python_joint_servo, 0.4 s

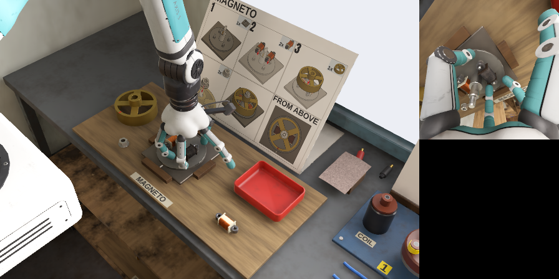R joints -11 57 108 -1 15 -167, 513 89 44, 0 -1 -100, -100 0 0, 68, tips 0 -53 147, 106 -34 134, 22 29 147, -21 30 147, -106 -34 133. Torso joints 849. Camera 40 -462 817, 49 50 -71, 70 -71 -1
arm.servo_j([-0.195, 0.993, 1.882, -0.022, 0.270, -2.922])
arm.gripper.move(0.068)
arm.move_thumb(0.000, -0.053, 0.147)
arm.move_index(0.106, -0.034, 0.134)
arm.move_middle(0.022, 0.029, 0.147)
arm.move_ring(-0.021, 0.030, 0.147)
arm.move_little(-0.106, -0.034, 0.133)
torso.move(0.849)

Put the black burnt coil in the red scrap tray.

arm.servo_j([-0.196, 1.003, 1.876, -0.022, 0.266, -2.921])
arm.move_index(0.106, -0.035, 0.134)
arm.move_middle(0.021, 0.029, 0.147)
